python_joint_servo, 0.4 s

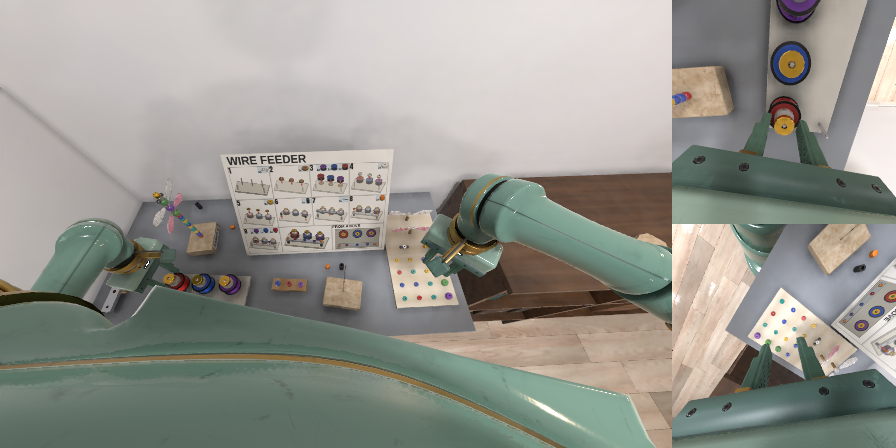R joints 55 43 -69 131 110 -128 150, 318 -161 193, 0 0 -100, 42 91 0, 36. L joints -35 34 31 120 82 -114 125, 191 475 73, 0 0 -100, -100 -5 0, 36. Torso joints 419. Base. Head 12 59. Camera 107 14 640, 50 11 -86, 21 -98 0
right.servo_j([0.965, 0.756, -1.212, 2.287, 1.916, -2.226, 2.626])
right.gripper.move(0.036)
left.servo_j([-0.609, 0.590, 0.539, 2.088, 1.423, -1.985, 2.180])
left.gripper.move(0.036)
torso.move(0.419)
base.move(0.000, 0.000, 0.000)
head.move(0.209, 1.029)

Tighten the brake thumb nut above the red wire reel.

right.gripper.move(0.035)
left.servo_j([-0.611, 0.591, 0.540, 2.090, 1.426, -1.987, 2.195])
left.gripper.move(0.000)
head.move(0.208, 1.029)
